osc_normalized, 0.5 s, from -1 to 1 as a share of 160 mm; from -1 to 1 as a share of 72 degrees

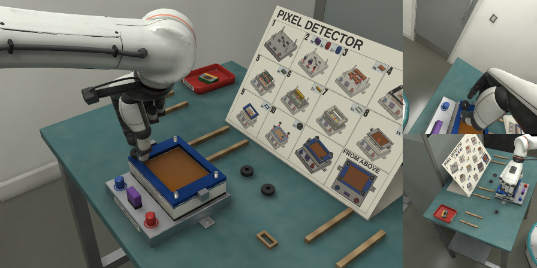R 491 11 103, 1 0 -100, 38 93 0, 21, tips 21 37 176, 21 96 178, 9 62 105, -14 57 94, -30 56 85. Base. Camera 68 -517 611, 61 52 -59, 64 -77 -2

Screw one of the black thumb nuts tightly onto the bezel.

[-0.001, 0.005, -0.031, 0.000, 0.000, 0.022, 0.69, 0.000, 0.000, 0.000, 0.000, 0.000, 0.000, 0.000, 0.000, 0.000, 0.000, 0.000, 0.000, 0.000, 0.000, 0.000, 0.000, 0.000, 0.000]
